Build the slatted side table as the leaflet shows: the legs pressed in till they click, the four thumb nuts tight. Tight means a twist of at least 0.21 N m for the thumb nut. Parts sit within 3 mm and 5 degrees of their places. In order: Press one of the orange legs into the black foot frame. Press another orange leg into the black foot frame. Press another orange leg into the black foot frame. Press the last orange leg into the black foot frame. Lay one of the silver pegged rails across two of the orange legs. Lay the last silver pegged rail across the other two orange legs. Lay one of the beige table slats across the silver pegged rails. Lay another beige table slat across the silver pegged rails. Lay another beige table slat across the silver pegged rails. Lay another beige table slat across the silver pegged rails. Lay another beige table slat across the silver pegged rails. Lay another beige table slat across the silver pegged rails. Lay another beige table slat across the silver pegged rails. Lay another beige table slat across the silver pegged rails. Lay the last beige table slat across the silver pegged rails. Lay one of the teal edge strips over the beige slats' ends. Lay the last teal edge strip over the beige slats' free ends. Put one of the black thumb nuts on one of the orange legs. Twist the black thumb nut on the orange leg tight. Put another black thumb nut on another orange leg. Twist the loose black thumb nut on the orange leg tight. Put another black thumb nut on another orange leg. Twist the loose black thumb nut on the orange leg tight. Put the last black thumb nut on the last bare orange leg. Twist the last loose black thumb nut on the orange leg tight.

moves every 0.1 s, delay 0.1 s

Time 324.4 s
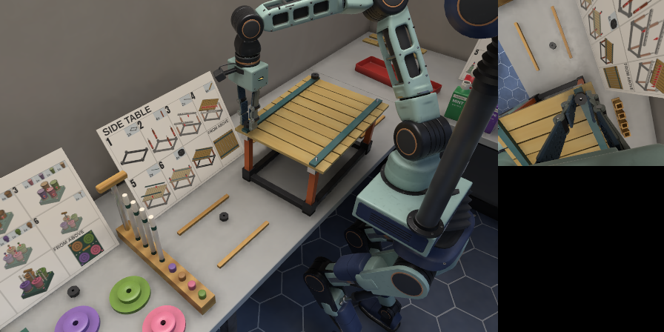C543 R498666478501600500439500579025e583589498

R499502500501553500500
R499502500501553500500e501490482
R499502500501552501500
R499502500501551501500
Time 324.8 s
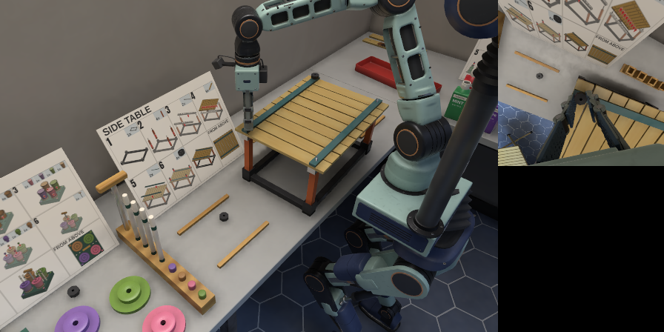C543 R498666478501600500514500599025e584584489

R499502500502552500500e500494484
R499502501502552500500
R500502501502552500500
R500502501502552500500
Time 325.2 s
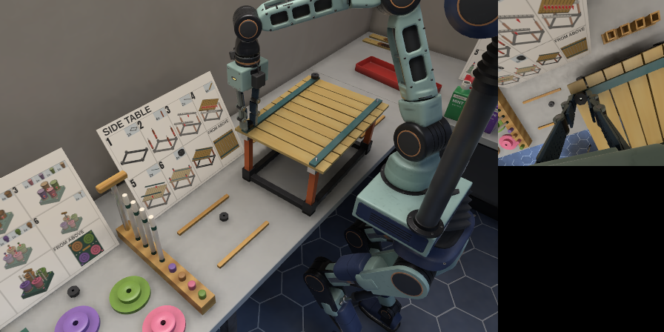C543 R498666478501600500580500560025e584581482

R500503501502553500500
R500503501502553499500e498498491
R500503501501552499500
R500503501501552500500
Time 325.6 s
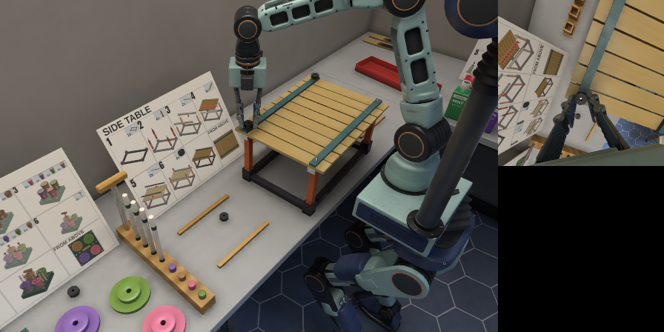C543 R498666478500600500597500475025e584579475

R501503501501552499500
R501503501501551499500
R501503501501541499500
R501503501501530499515e499501499
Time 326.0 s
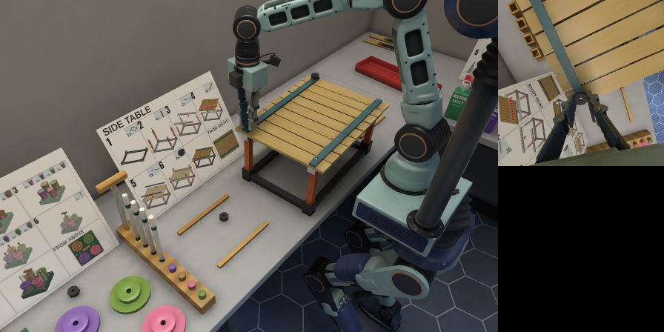C543 R498666478500600500560500420025e584578472

R501503501501516499509
hold
hold
R500500499500498500500
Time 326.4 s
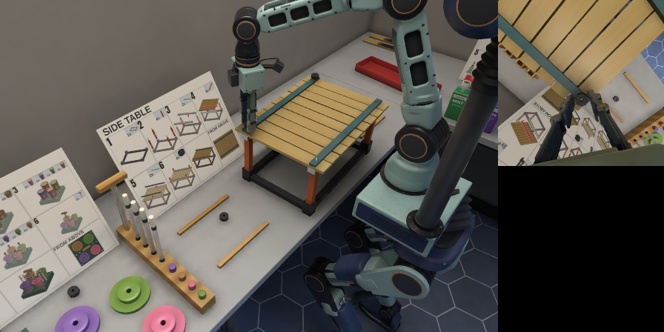C543 R498666478500600500535500406034e583578471

R500500499500489500500
R500500500500477500500
R500501500500463499500
R500501500499452499500
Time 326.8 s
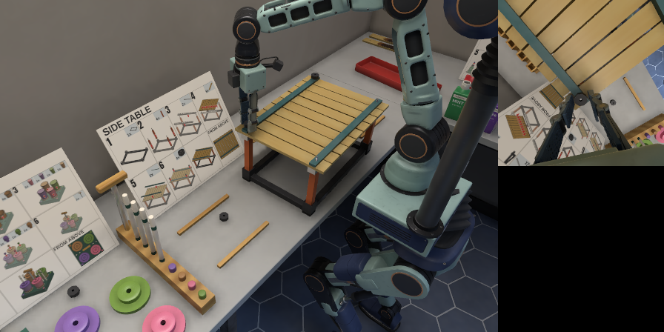C543 R498666478500600501557500418034e583578472

R500500500499448500500e501502510
R500499501499446500500
R500500500499447500500
R500500500500447500500
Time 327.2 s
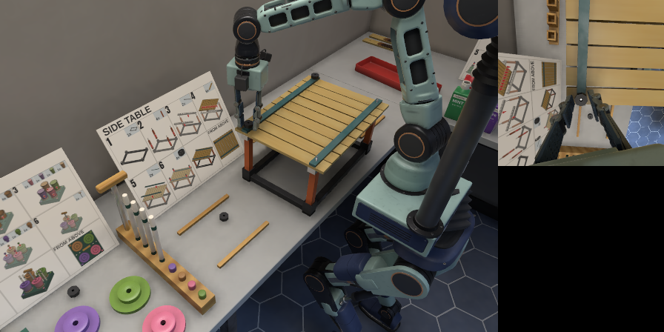C543 R498666478501600500596500472034e584579476

R501500500500446499500e501504513
R500500500499448499500
R499500500499448500500
R500500499499447500500e500505515
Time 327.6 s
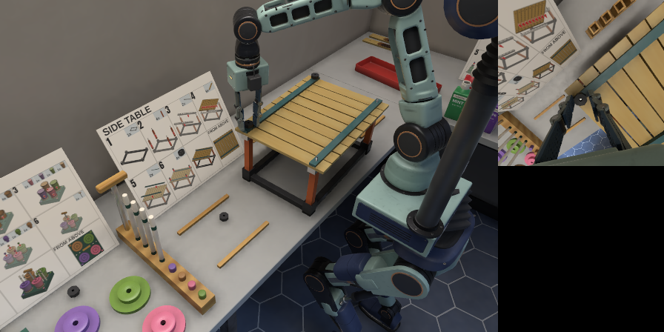C543 R498666478501600501587499549034e584581481

R500500500500447499500
R500501501500446499500
R500500500499446500500e500509519
R500499500499447500500
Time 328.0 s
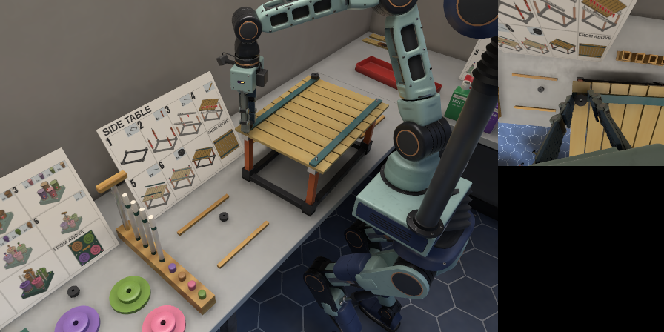C543 R498667478501600501515499599034e584584489

R500500501500447499500e498512521
R500500499500448499500
R500500500499448500500
R500500500499447500500e496516522
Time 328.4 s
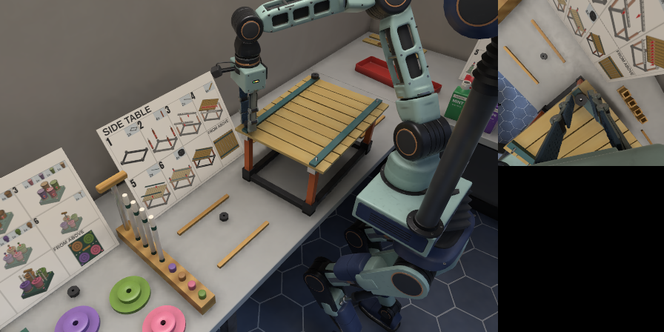C543 R498666478501600501439500579034e583589498

R500500500500447499500
R499500500500446499500
R499500499500447500500e494519520
R500500500500449500500
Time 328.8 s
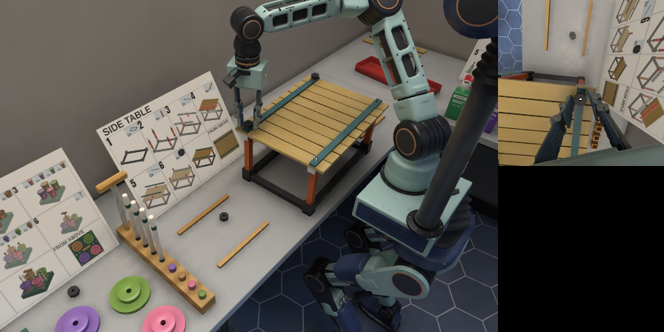C543 R498666478501600501401501511034e581597507

R500501501500459500500
R500500500500470499500
R500500500500484499500
hold
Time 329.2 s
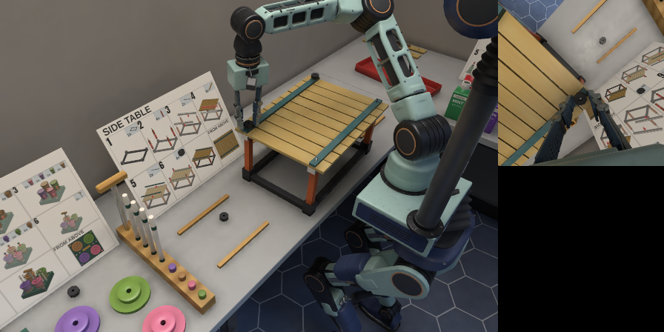C543 R498666478501600501410501457034e579602511

hold
R500500500500500500466
hold
hold
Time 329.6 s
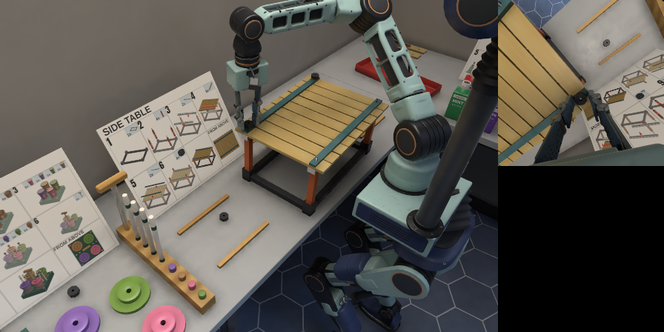C543 R498666478501600501410501456033e579602511

hold
hold
hold
R500500499500511501500e502498499
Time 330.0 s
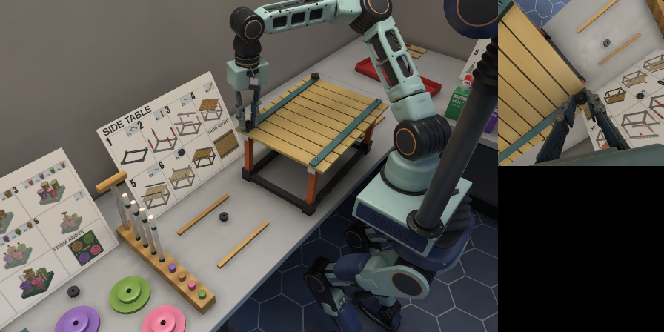C543 R498667478501600501410501456025e579602511

R500500499500523501500
R500500500500536500500
R499500500500546500500
R500500500500551500500e505483483
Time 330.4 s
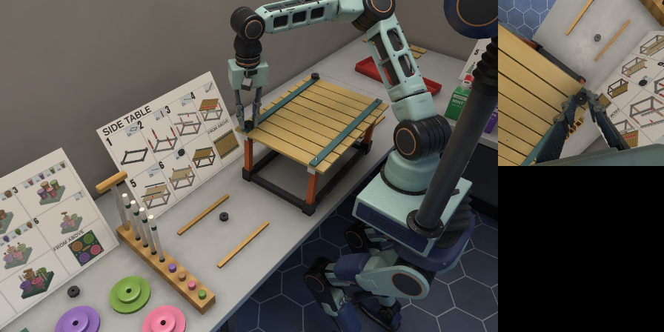C543 R498667478501600501401501486025e580599508

R500501500501550500500
R499501500501550500500
R499501500501550500500e504485481
R499501500501552500500
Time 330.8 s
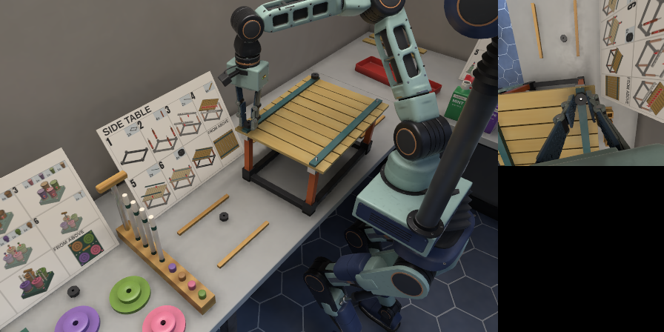C543 R498666478501600500418501558025e582591500

R500501500501551500500e503487480
R500501500501551500500
R499501500501551500500e501490481
R499502500502551500500
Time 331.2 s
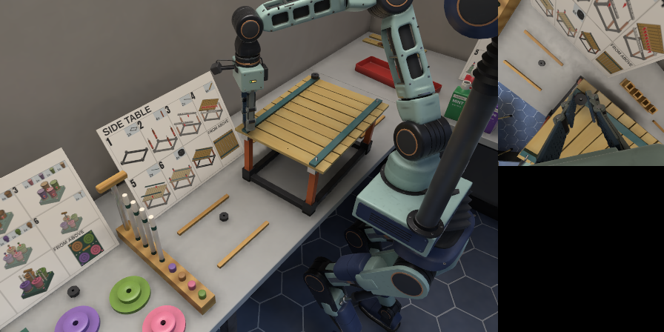C543 R498666478501600500482501598025e584586492

R500502500502550500500
R500502500502550500500e500493484
R500502500502550500500
R500502501502550500500
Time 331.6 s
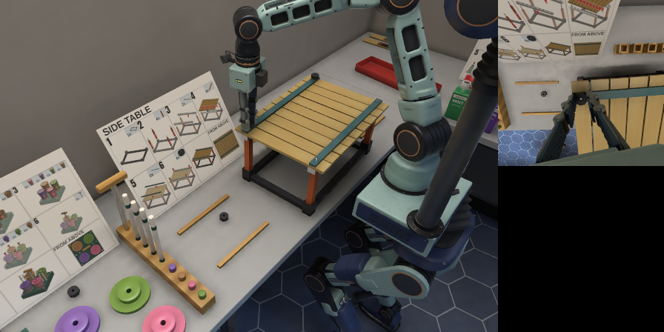C543 R498666478501600500556500583025e584582484

R500502500502551500500
R500502501502552500500e499497489
R500502501501550500500
R500502501501547499500
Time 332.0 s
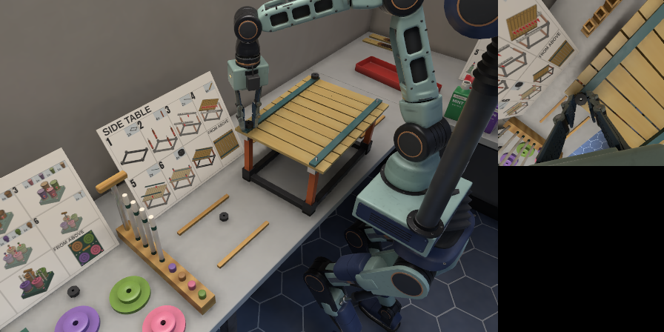C543 R498666478500600500598500522025e584580478

R500502501501540499500
R500502501501534500500
R500502501501530500500
R500502501501525500500
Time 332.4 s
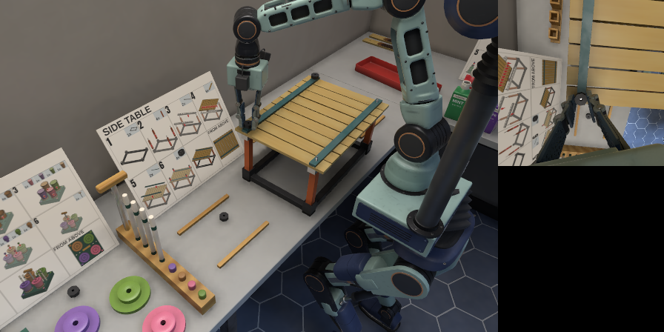C543 R498666478500600500592500461025e584579475

R500502501501519500500
R500502501501513500500
R501502501501507499500
R501502501500504499500
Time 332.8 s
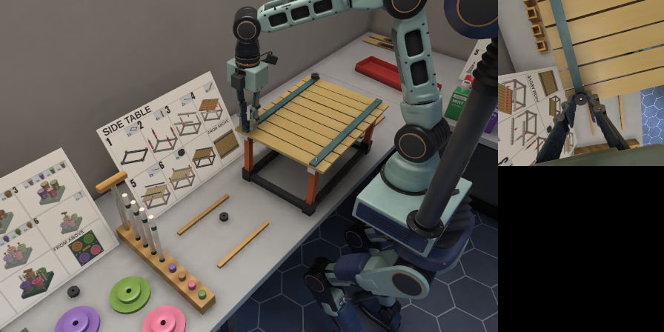C543 R498666478500600500577500436025e584578473

R501502501500504500500
R501502501500504500500
R501502501500504500500
hold
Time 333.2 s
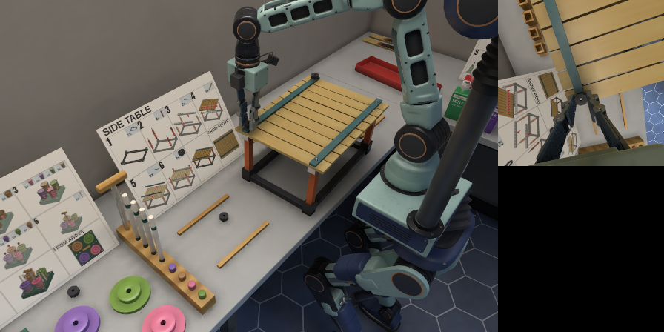C543 R498666478500600500574500433025e584578472

hold
hold
hold
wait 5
R501502501500502499500
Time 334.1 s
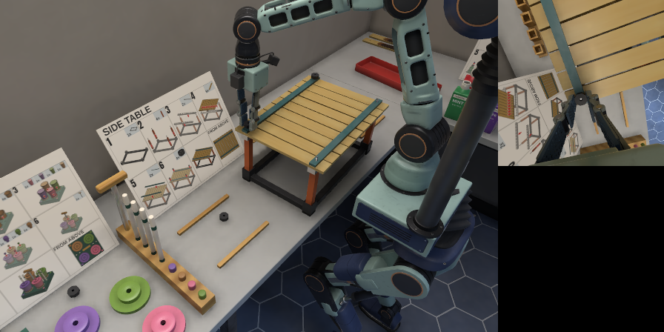C543 R498666478500600500573500432025e584578472

R501502501500504499500
R501502501501505499500
R501502501501505499500
hold
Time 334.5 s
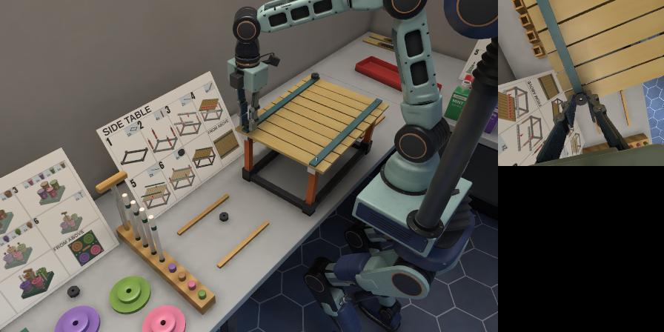C543 R498666478500600501570500429025e583578472

hold
hold
R501502501500501500500
hold
hold
R500500500500500500500
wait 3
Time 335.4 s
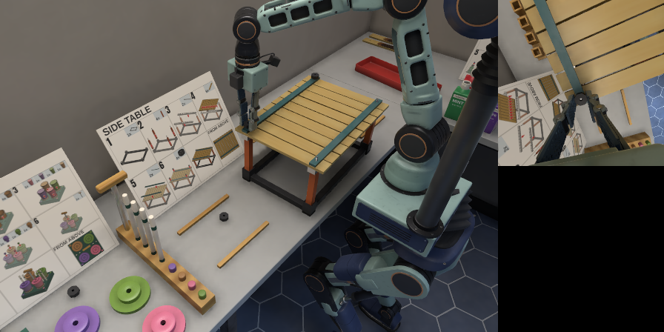C543 R498666478500600500569500428025e584578472

R500500500500500500514
R500500500500500500513
hold
hold
hold
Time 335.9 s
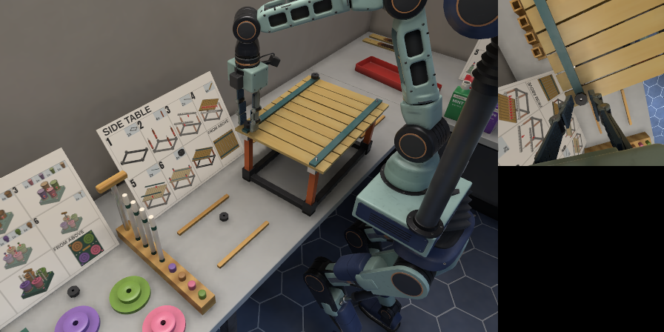C543 R498666478500600500569500428038e584578472

R500494500
R500487501
R497485500500495500500
R491487499500488499500
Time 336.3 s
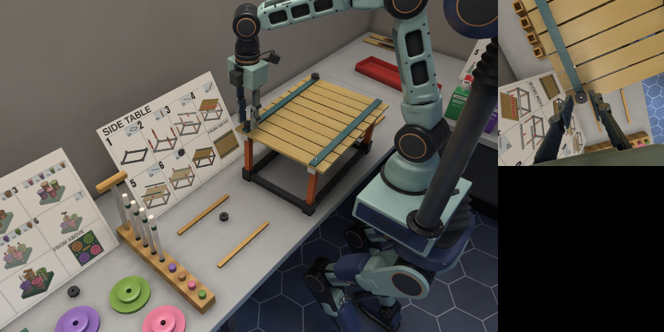C543 R498663478500600500570500429038e584578472

R484491498500479499500
R479496497500472500504
R475499496500466501500
R473500496500463500500
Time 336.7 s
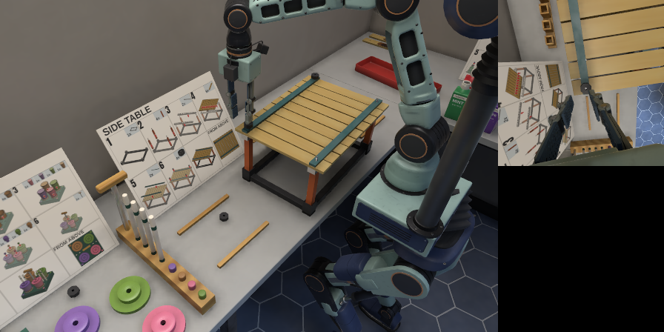C543 R492659477501600501587500451040e579581475

R473501496499463500500
R473502496499464501500e475519514
R474506496500464501500
R475511497500466501500
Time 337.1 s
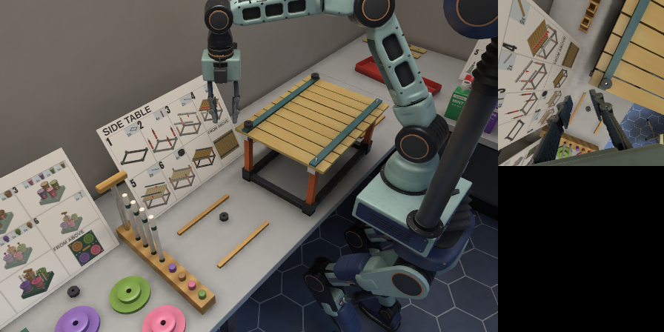C543 R480660475500600500600500505042e568588480

R479517496500472500500
R485522498500480500500
R492521499500488501500
R497516500500495501500
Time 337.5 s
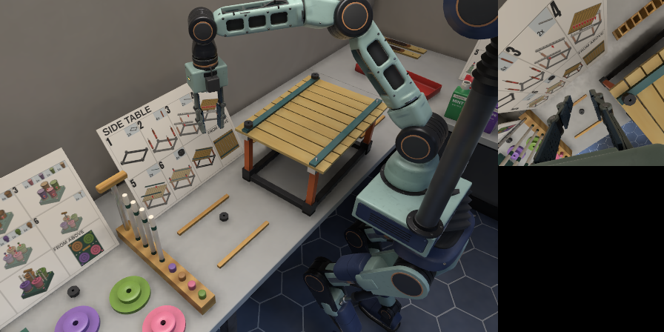C543 R471667474501600500589499545042e558596483

R499510500
R499506500500500500500
R500503500
hold
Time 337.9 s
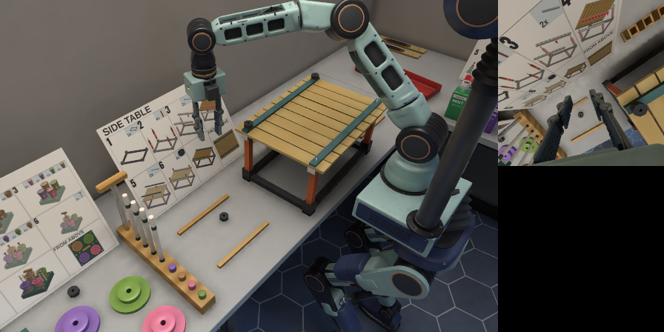C543 R470672473500600500587500550042e557597484

hold
hold
R500496500e501497503
R500489500e501490503
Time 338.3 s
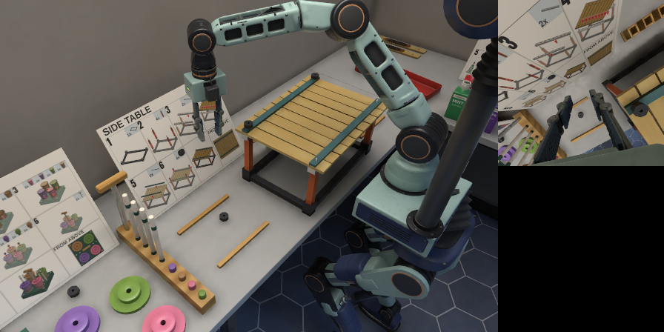C543 R470672473500600500587500549042e558597484

R500481500e500482501
R500476499e501478500
R500473499e501477499
R500476500e501478499
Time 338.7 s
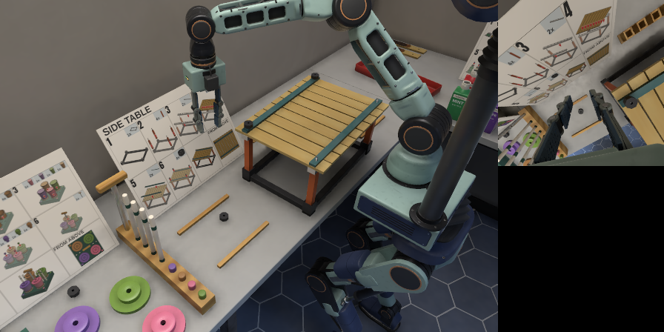C543 R470663473500600500587500549042e558591484

R500479500e500479500
R500484500e500479501
R500491500e500485502
Re500495501
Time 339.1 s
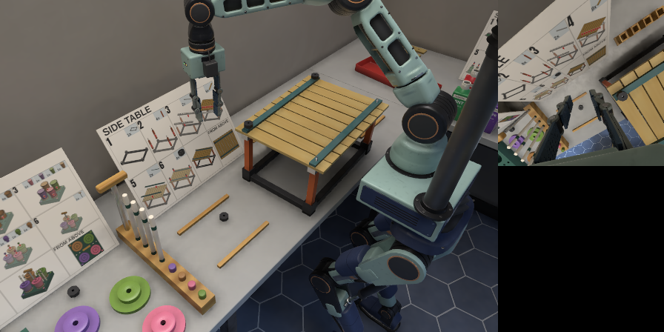C543 R470654473500600500587500549042e558581484

hold
hold
hold
hold
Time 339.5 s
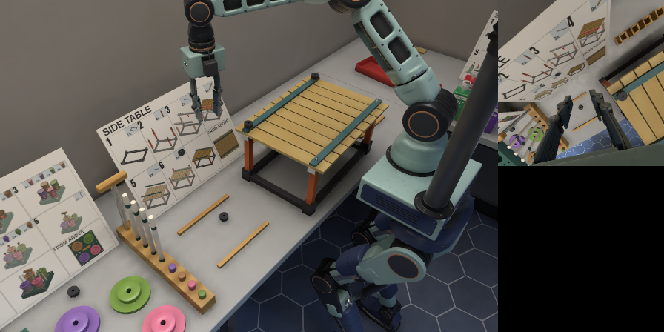C543 R470654473500600500587500549042e558580484

B500501500
B499503500
B498507500
B498510500
B497513500
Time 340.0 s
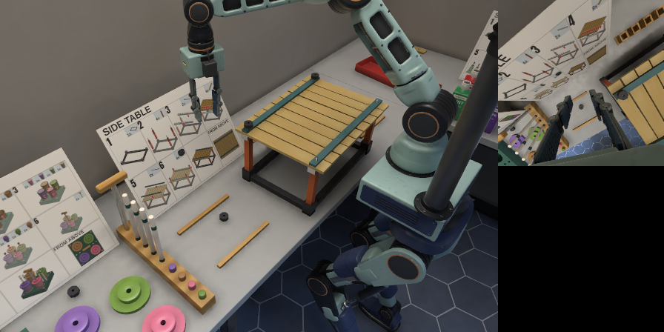C543 R470654472500600500587500549042e557580483

B496516500
B496519500
B495522500
B495524500
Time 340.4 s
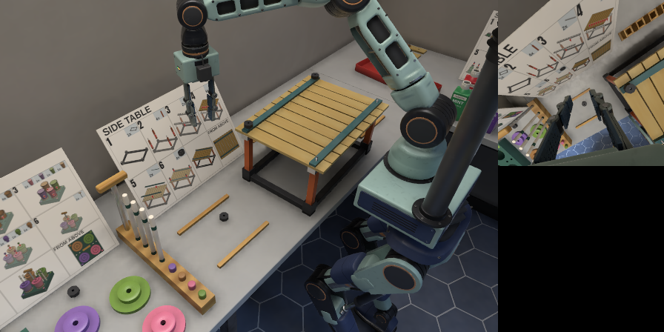C543 R465654465500600500587500549042e552580475

B494526500
B493528500
B493531500
B493533500
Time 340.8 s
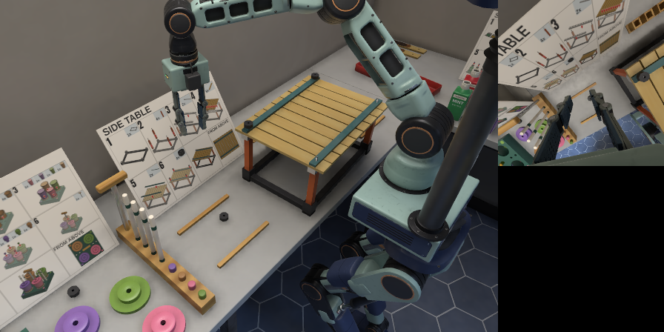C543 R461654456500600500587500549042e548580467

B492534500
B491536500
B491537500
B492538500
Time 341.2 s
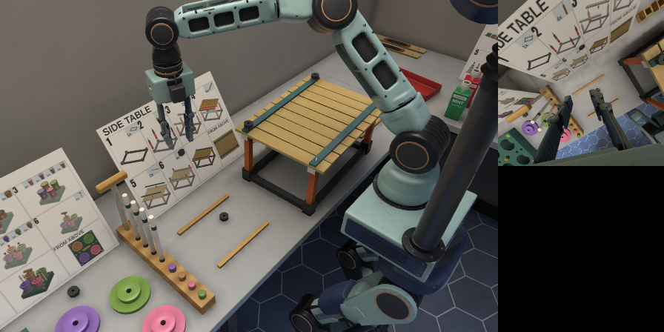C543 R453654442500600500587500549042e541580454

B491539500
B491540500
B491539500
B491539500
